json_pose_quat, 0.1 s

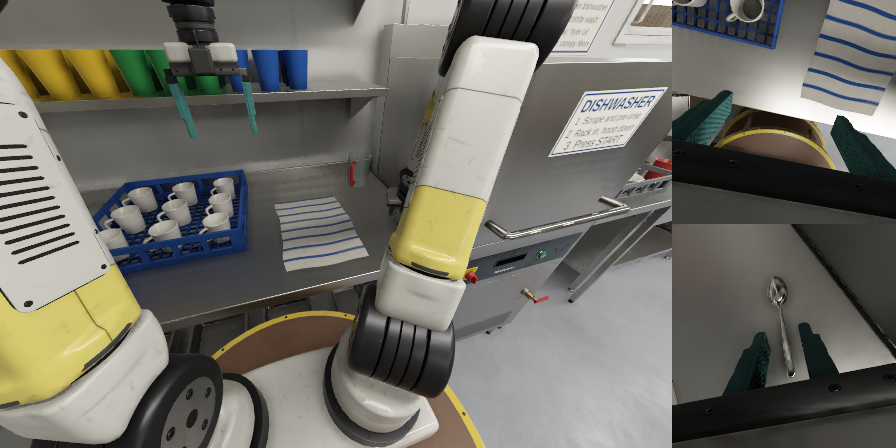R 553 -443 48, 53 -20 -83, -35 -94 0, 34. L 510 53 385, 0 0 -100, 0 -100 0, 110. Camera -53 -26 516, 77 -23 -60, -29 -96 0
{"right": {"position": [0.553, -0.443, 0.048], "rotation": [0.052, 0.940, -0.169, 0.290], "gripper": 0.034}, "left": {"position": [0.510, 0.053, 0.385], "rotation": [0.001, -1.000, 0.000, 0.001], "gripper": 0.110}}

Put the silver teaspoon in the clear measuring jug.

{"right": {"position": [0.553, -0.444, 0.047], "rotation": [0.053, 0.940, -0.171, 0.290]}, "left": {"rotation": [0.000, -1.000, 0.000, 0.000]}}
